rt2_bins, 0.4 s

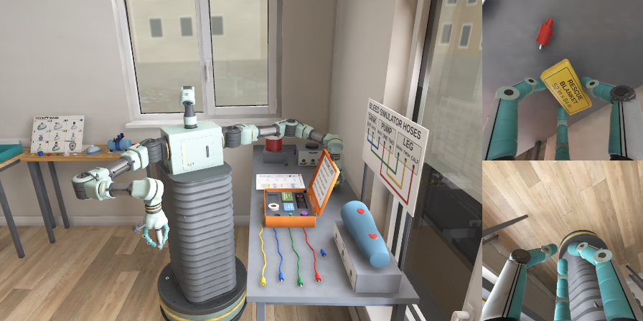R 446 -303 83, 0 0 -100, -100 -1 0, 21, tips 0 -18 147, 16 9 147, -16 10 147. L 295 719 42, 0 0 -100, -74 67 0, 57, tips 0 39 146, 30 -18 146, -29 -18 146. Base. Camera 1556 -477 828, -84 41 -35, 45 89 -3

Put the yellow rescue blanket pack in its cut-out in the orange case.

0 128 128 128 128 128 128 218 128 128 128 128 128 128 128 128 128 92 68 156 127 128 79 180 128 128 128 129 128 129 127 128 129 128 128 128
